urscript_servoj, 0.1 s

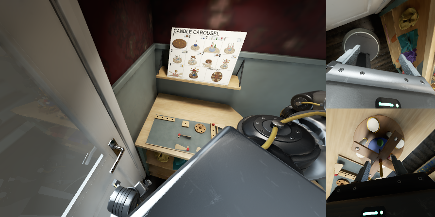R joints 74 124 -116 95 -53 8 -22, 8 -708 148, -3 6 -100, -99 11 3, 60. L joints -5 5 -55 122 0 -100 60, 253 -19 60, 13 -22 -97, 7 -97 23, 110. Torso joints 903. Base. Head -38 47. Camera 113 -50 749, 54 -42 -73, -62 -79 0
servoj([1.2907, 2.1641, -2.0172, 1.6652, -0.9322, 0.1348, -0.3917]) # right
rq_move(115) # right
servoj([-0.0817, 0.0881, -0.9641, 2.1258, 0.0052, -1.7474, 1.0490]) # left
rq_move(0) # left
set_torso([0.903])
set_base([0.000, 0.000, 0.0000])
set_head([-0.6645, 0.8138])

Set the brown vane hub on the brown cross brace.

servoj([1.2093, 2.2205, -1.8411, 1.7269, -1.0362, 0.1744, -0.3895]) # right
servoj([-0.0833, 0.0891, -0.9627, 2.1227, 0.0058, -1.7424, 1.0470]) # left
set_torso([0.904])
set_base([0.000, 0.000, -0.0003])
